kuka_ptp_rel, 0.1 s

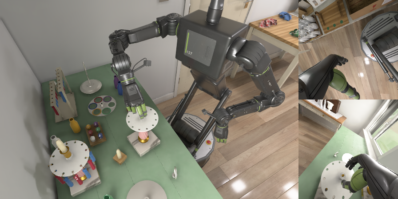R joints 81 27 -74 89 91 -63 -3, 506 10 1023, -8 10 -99, 44 90 5, 42, tips 15 19 124, 23 75 126, 7 75 125, -10 40 66, -21 39 59. L joints -32 31 -14 125 15 -102 33, 85 269 698, -78 7 -62, -62 -19 76, 96, tips 15 12 123, 21 -106 124, 4 -106 125, -13 -107 122, -28 -104 102. Torso joints 430. Base. Camera 830 400 1630, -48 -49 -73, -71 70 -1

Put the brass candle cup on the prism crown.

R: PTP_REL {A1 -0.05, A2 0.75, A3 0.10, A4 0.86, A5 0.18, A6 -0.33, A7 -0.43}
R: GRIP(42.1)
R: SET_thumb({thumb_x -0.2, thumb_y -0.9, thumb_z -0.5})
